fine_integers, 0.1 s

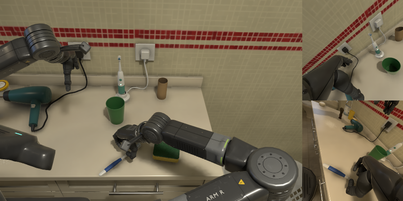R 375 -186 39, -12 12 -99, 74 67 0, 15, tips 17 25 106, 18 67 108, 6 44 74, -10 41 66, -22 39 59. L 547 -6 239, 0 0 -100, -100 0 0, 96, tips 15 12 123, 21 -106 124, 4 -106 125, -13 -107 122, -28 -104 102. Camera -95 -243 759, 71 -4 -70, -2 -100 4
37482,-18631,3931,-12063,-27298,-982,1535,1686,2498,10649,1753,6699,10752,606,4368,7394,-1019,4051,6559,-2170,3866,5938,54656,-586,23863,-22217,22210,39,9600,1504,1196,12309,2112,-10565,12424,397,-10618,12530,-1257,-10691,12154,-2816,-10437,10222

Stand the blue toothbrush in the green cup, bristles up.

37524,-18699,2296,-12076,-27300,-1014,1220,1686,2716,10610,1760,6522,10745,605,4432,7442,-1032,3981,6592,-2110,3878,5963,54660,-599,23859,-22216,22211,19,9600,1504,1196,12309,2112,-10565,12424,397,-10618,12530,-1257,-10691,12154,-2816,-10437,10222
